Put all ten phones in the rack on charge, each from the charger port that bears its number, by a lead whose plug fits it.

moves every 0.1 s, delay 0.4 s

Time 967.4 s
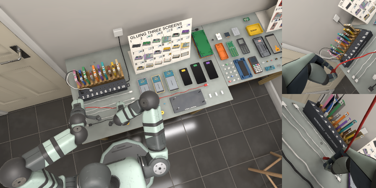C574 R475803310501600501472499596000t508536604i514543605m505537564r492534555e517701300 L431737298486599496528500404005t514474604i514450606m506462553r491464547e403665230

R500500499t500489500i498520496m499498498 Lt500494499i501506498
Rt500488500i499517496m499498497 Lt500494498i501506497
Rt500488500i500514497 Lt499504502i499497502m499502510r501502509
Rt500488500i501512499 Lt499501502i499498502
Rt500488500i501502503m501500500 Lt499500502i499500502
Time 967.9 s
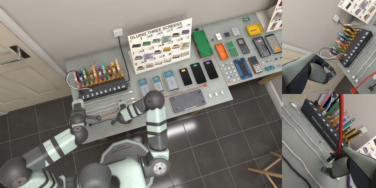C574 R476803311500600500471500596016t513523604i512567603m505538564r492534555e521702301 L431737298486599496528500404000t514467603i515457603m506462553r491464547e403665230

Rt500490500i501497505 Lt499496500i500503500
Ri501494504 Lt500495500
Lt500493498i501506498m500500499
Lt501487495i502513495m501500498r500500498
Lt502481492i504520491m501500497
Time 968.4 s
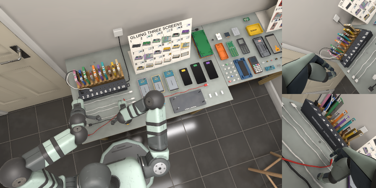C574 R476803311500600500472500596039t512507605i512581602m505536562r492534555e521702301 L431737298486599496528500404000t513468605i514456606m505464562r492466555e403665230

Lt503479490i505522489m500500497r500500497
Lm500500497
Lt504481492i504519491m500500497r500500498
Lt505481492r500500498
Lt505484494i503516493m500500497r500500498
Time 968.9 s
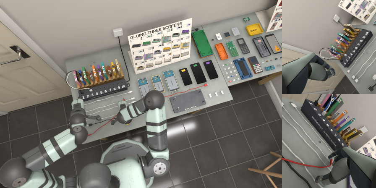C574 R476803311500600500472500596041t513503604i513576605m505536562r492534555e521702301 L431737298486599496528500404000t510464604i514459605m505464559r492466553e403665230

Lt504495499i501503499m500499498r500499498
Lt504498501i500498501m500500501r500499500
Lm500500504r500500503
Lt503489497i501507498m500500505
Lt502487495i501510496m500500502r500500501
Lt502489496m500500499
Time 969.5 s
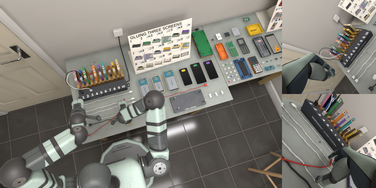C574 R476803311500600500472500596041t513503604i513576605m505536562r492534555e521702301 L431737298486599496528500404000t510466605i515459605m505463555r492466550e403665230

Lt503487495i502513495r500500498
Lt504483493i503516493m500500498
Lt504485494i503514494m500500498r500500498
Lt504490497i502509497
Lt505488496i502511496
Lt505487495i502512495
Lt504494498i500505498
